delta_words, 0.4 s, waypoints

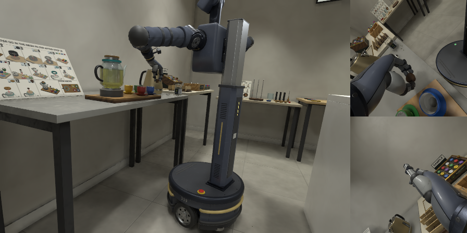R 309 -239 1945, -87 -8 -49, -46 -23 86, 0, tips 64 96 80, 23 80 105, 5 84 111, -13 79 106, -32 68 91. L -120 8 1317, 1 100 1, -61 2 -79, 20, tips 15 -29 124, 24 -64 125, 7 -65 125, -10 -43 56, -22 -42 51. Base. Camera 931, 1 19 98, 100 -7 0

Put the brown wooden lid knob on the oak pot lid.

R right 0t500500500i500500500m500500500r500499500l500500500 L left 84 up 85 near 112 ccw 27 close 15t501485496i499508498m500507497r500500500l501501501 B500500500
